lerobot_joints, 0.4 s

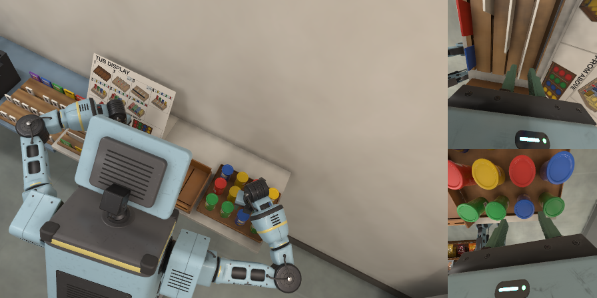R joints 75 83 -33 127 -84 106 -137, 360 -402 1001, 0 0 -100, 0 -100 0, 63. L joints 119 42 -94 96 -88 88 -44, 533 218 938, 0 0 -100, 99 -15 0, 24. Torso joints 412. Base. Camera -170 -263 2335, 50 2 -86, 28 -95 14
{"right_j1.pos": 74.6, "right_j2.pos": 82.6, "right_j3.pos": -33.1, "right_j4.pos": 126.9, "right_j5.pos": -84.4, "right_j6.pos": 105.6, "right_j7.pos": -137.4, "right_grip.pos": 57, "left_j1.pos": 119.1, "left_j2.pos": 41.5, "left_j3.pos": -94.1, "left_j4.pos": 96.3, "left_j5.pos": -88.2, "left_j6.pos": 87.8, "left_j7.pos": -44.1, "left_grip.pos": 22, "t1.pos": 412.4, "forward.pos": 0.0, "left.pos": 0.0, "turn_left.pos": 0.0}

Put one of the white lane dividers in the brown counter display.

{"right_j1.pos": 74.6, "right_j2.pos": 82.6, "right_j3.pos": -33.1, "right_j4.pos": 126.9, "right_j5.pos": -84.4, "right_j6.pos": 105.6, "right_j7.pos": -137.4, "right_grip.pos": 57, "left_j1.pos": 115.5, "left_j2.pos": 41.6, "left_j3.pos": -95.3, "left_j4.pos": 97.0, "left_j5.pos": -91.9, "left_j6.pos": 84.0, "left_j7.pos": -44.0, "left_grip.pos": 23, "t1.pos": 412.4, "forward.pos": -0.1, "left.pos": 0.0, "turn_left.pos": 0.0}
